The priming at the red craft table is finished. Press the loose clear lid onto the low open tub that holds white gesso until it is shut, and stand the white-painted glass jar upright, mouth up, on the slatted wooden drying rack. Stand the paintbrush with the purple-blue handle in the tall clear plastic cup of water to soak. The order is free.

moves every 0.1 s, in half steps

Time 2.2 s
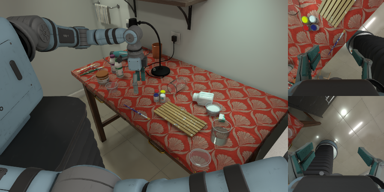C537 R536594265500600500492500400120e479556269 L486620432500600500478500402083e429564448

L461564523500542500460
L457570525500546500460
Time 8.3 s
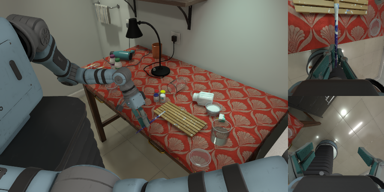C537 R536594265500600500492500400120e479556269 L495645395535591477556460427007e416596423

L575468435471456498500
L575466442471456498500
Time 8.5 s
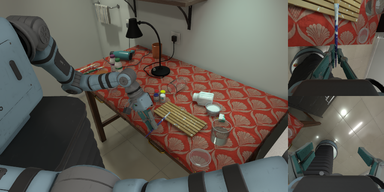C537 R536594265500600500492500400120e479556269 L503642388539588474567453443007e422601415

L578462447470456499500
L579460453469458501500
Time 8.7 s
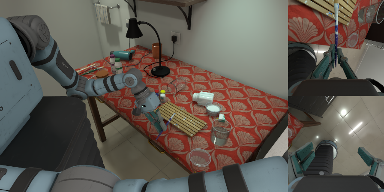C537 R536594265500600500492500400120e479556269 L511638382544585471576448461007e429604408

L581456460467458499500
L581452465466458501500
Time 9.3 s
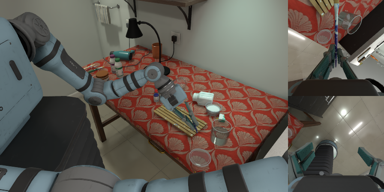C537 R536594265500600500492500400120e479556269 L539623371556574463583448521007e450600397

L574454500462464503500
L572456506462464506500
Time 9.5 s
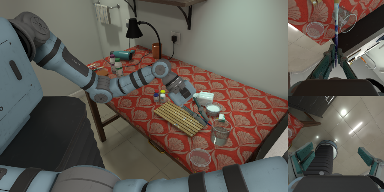C537 R536594265500600500492500400120e479556269 L547618370560569460580454539007e456597396

L572458512459464506500
L569460516461464504500
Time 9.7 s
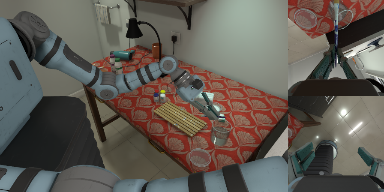C537 R536594265500600500492500400120e479556269 L553614370562566458577462551007e462593396

L564464523459466506500
L563468527458468508500
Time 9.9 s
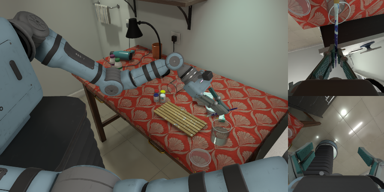C537 R536594265500600500492500400120e479556269 L562609372566560455569476569007e466589396

L562472531457468509500
L558478533458468508500
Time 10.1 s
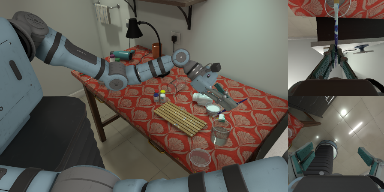C537 R536594265500600500492500400120e479556269 L570606375569555453561492579007e471584397

L554486535458470508500
L547494535461474507500
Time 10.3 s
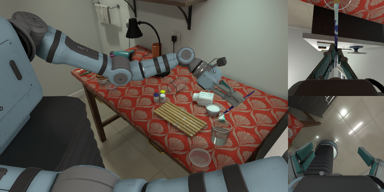C537 R536594265500600500492500400120e479556269 L576604377572550451553507585007e475579398

L533504529472482506500
L519512521485488503500
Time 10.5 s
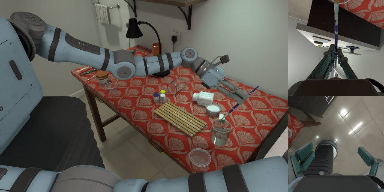C537 R536594265500600500492500400120e479556269 L580604380574545450547519586007e478573398

L507510513494492501500
L501506508
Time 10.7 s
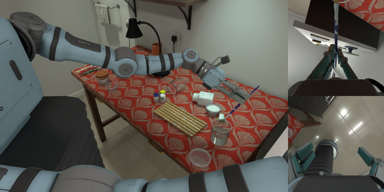C537 R536594265500600500492500400120e479556269 L581605381575544451545522587007e479572398

L501502506502498501500
hold
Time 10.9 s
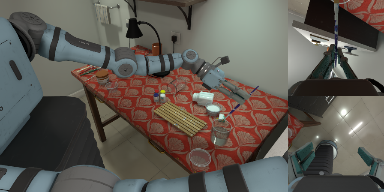C537 R536594265500600500492500400120e479556269 L581605381575545451544522587007e479572398

hold
L499502502
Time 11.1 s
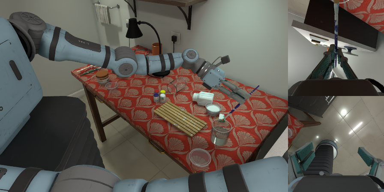C537 R536594265500600500492500400120e479556269 L581605381575545451544522587007e479572398

hold
L499500502
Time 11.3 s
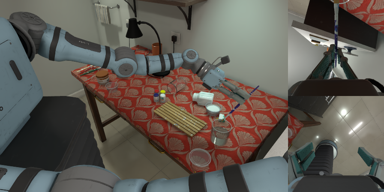C537 R536594265500600500492500400120e479556269 L581605381575545451544522587007e479572398

R500504500
R500508500e500510500 Le499512502
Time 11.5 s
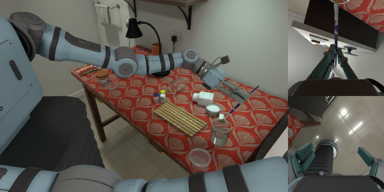C537 R536595265500600500492500400120e479556269 L581605382575545451544522587007e479572398

R497512500e500516500 Le498520503
R497516500e500520500 L500498500e498522503
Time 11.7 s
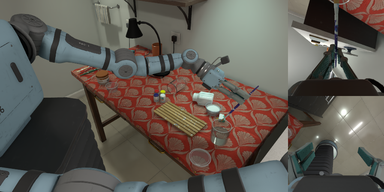C537 R536596265500600500492500400120e479558269 L581606382575545452543521587007e479574398

R500520500e500520500 Le498522503
R500526500e500524500 Le499526504
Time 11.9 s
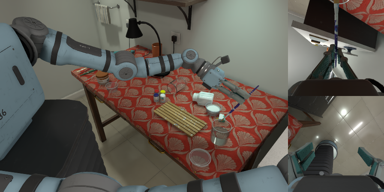C537 R536598265500600500492500400120e479560269 L581605382575545452543521588007e479577398

R500526500e500526500 Le499528504
R500528500e500530500 Le499530504
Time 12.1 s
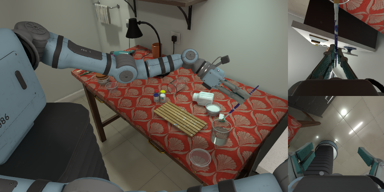C537 R536602265500600500492500400120e479563269 L581605382575545452543521588007e478580399

R500532500e500534500 Le502532504
R500534500e500536500 Le502532504
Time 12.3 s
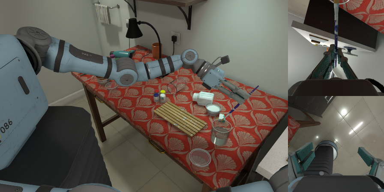C537 R536605265500600500492500400120e479567269 L581605382575545452543521588007e478583399

R500538500e500540500 Le503532505
R500540500e500540500 Le505530504
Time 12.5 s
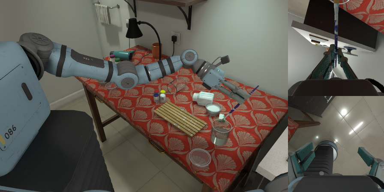C537 R536610265500600500492500400120e479571269 L581605382575545452543521588007e479587399

R500540500e500540500 Le505528504
R498542499e500542500 Le505528504
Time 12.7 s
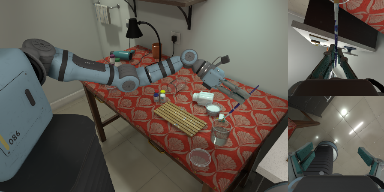C537 R536614265500600500492500400120e479575269 L581605382575545452543521587007e479590400

R498544499e500544500 Le506528502
R500542500e500542500 Le506526502
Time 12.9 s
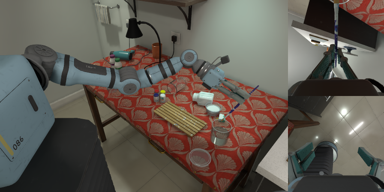C537 R536619265500600500492500400120e479580269 L581605382575545452543521587007e480593400

R500542500e500542500 Le506524502
R500542500e500542500 Le507524501
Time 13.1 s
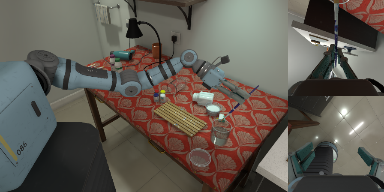C537 R536624265500600500492500400120e479585269 L581605382575545452543521587007e481596400

R500542500e500542500 Le509524502
R500538500e500542500 Le507522501
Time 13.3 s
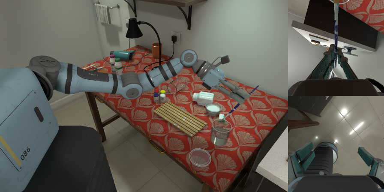C537 R536629265500600500492500400120e479590269 L581605382575545452543521587007e482599400

R500538500e500540500 Le507522501
R500534500e500538500 Le507520501
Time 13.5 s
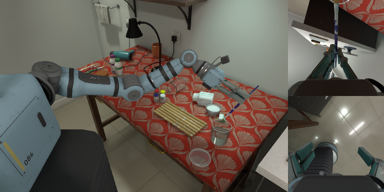C537 R536633265500600500492500400120e479594269 L581605382575545452544522587007e482601400

R497532500e500538500 Le508520499
R497530500e500534500 Le507516501
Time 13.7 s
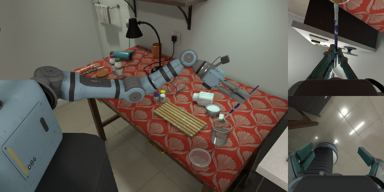C537 R536637265500600500492500400120e479598269 L581605382575545452544521587007e483604400

R500528500e500528500 L498500499e506512499
R500524500e500522500 Le504510501
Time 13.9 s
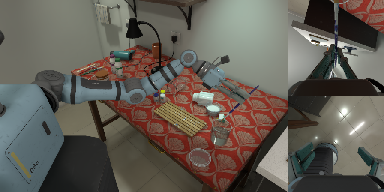C537 R536640265500600500492500400120e479601269 L581605382575545452544522587007e484605400

R500520500e500520500 Le503510500
R500516500e500518500 L500502500e503508500
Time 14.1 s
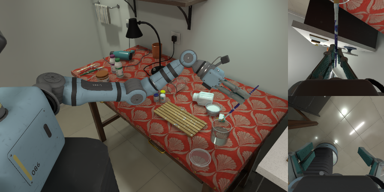C537 R536642265500600500492500400120e479604269 L581605382575545452544521587007e484606400

R500512500e500514500 Le503506500
R500508500
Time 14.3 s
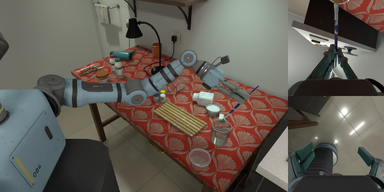C537 R536643265500600500492500400120e479605269 L581605382575545451544522587007e485607400

hold
hold
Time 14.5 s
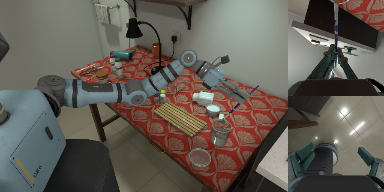C537 R536644265500600500492500400120e479605269 L581605382575545451544522587007e485607400

hold
L497518500
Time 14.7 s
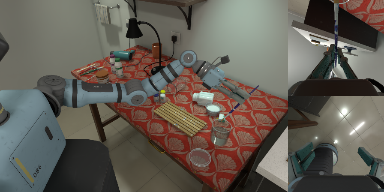C537 R536644265500600500492500400120e479605269 L581606382575545451544521587007e485607400

L493534499
L490548500
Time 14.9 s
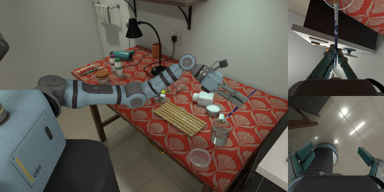C537 R536644265500600500492500400120e479605269 L580610382575545452543521588007e484610400

L489560501
L486566502
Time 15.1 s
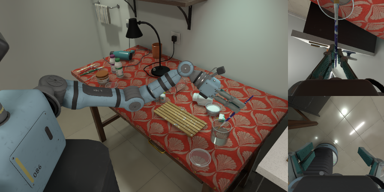C537 R536644265500600500492500400120e479605269 L578617382575545452543521587007e482615401

L488562503500502500500
L492550501
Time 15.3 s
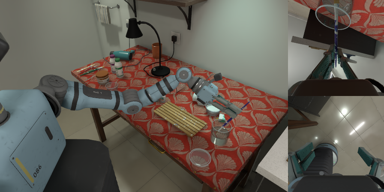C537 R536644265500600500492500400120e479605269 L577624382575545451544521587007e479619402

L492540501
L493528499
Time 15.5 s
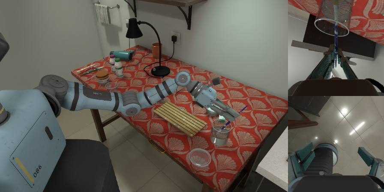C537 R536644265500600500492500400120e479605269 L576628382575545451544521587007e478622402

L496518499
L497510500
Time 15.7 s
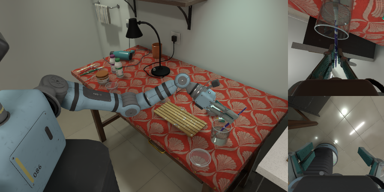C537 R536644265500600500492500400120e479605269 L576629382575545451544521587007e477623402

hold
L500500500
hold
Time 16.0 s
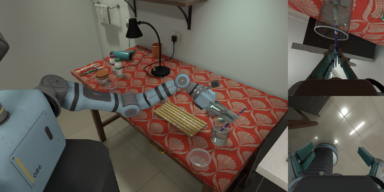C537 R536644265500600500492500400120e479605269 L576630382575545451544521587007e477623402

L500500500500500500521
hold
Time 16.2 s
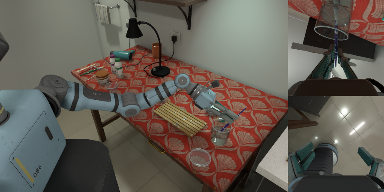C537 R536644265500600500492500400120e479605269 L576630382575545451544521587012e477623402

hold
hold
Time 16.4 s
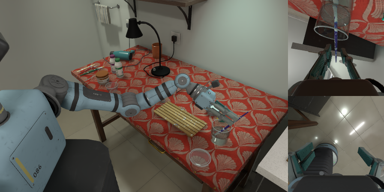C537 R536644265500600500492500400120e479605269 L576630382575545451544521587028e477623402

hold
hold
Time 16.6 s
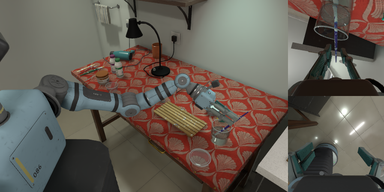C537 R536644265500600500492500400120e479605269 L576630382575545451544521587028e477623402

L488490506500500500540
L476480517500500500540
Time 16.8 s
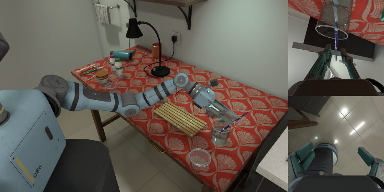C537 R536644265500600500492500400120e479605269 L574628383575545451544521587032e476624403

L463472537501498498540
L452470557503496500540
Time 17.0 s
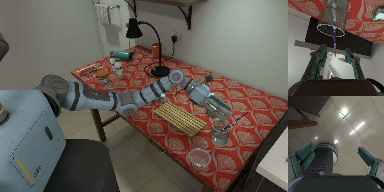C537 R536644265500600500492500400120e479605269 L570625388576545453543520588066e474625407

L458486579506494502529
L470506596509492502500
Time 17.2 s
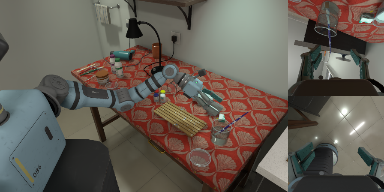C537 R536644265500600500492500400120e479605269 L566624397577547456540518590085e470625414

L477516602512492502500
L480520602512490502500
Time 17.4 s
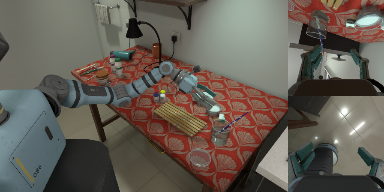C537 R536644265500600500492500400120e479605269 L564626409578549461537514592085e466624420

L479520601512488502500
L477520602513488500500
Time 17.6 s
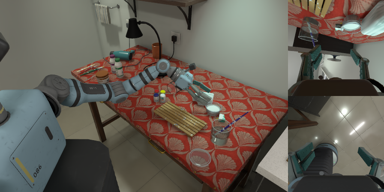C537 R536644265500600500492500400120e479605269 L561628420580551466533511594085e462623426

L478520605513488500500
L480520602513488500500
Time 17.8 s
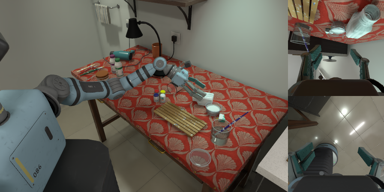C537 R536644265500600500492500400120e479605269 L559630431581552472529506595085e459621430

L484524597513488500500
L490528584510488500500
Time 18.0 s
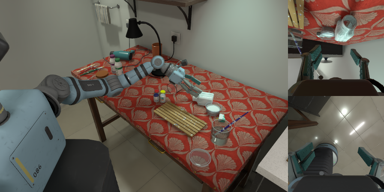C537 R536644265500600500492500400120e479605269 L557633441582552477526503597085e456619434

L499530556507492501500
L506528528
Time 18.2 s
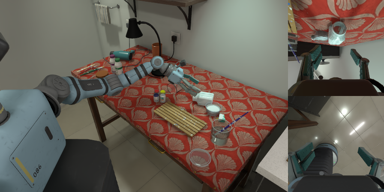C537 R536644265500600500492500400120e479605269 L558636447582553479524501597085e456618434

L507516508503496500500
L503506500
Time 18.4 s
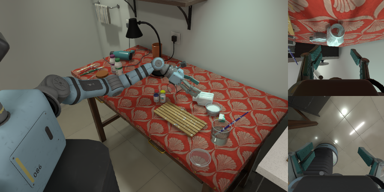C537 R536644265500600500492500400120e479605269 L558638447583553481523500597085e457618433

hold
hold
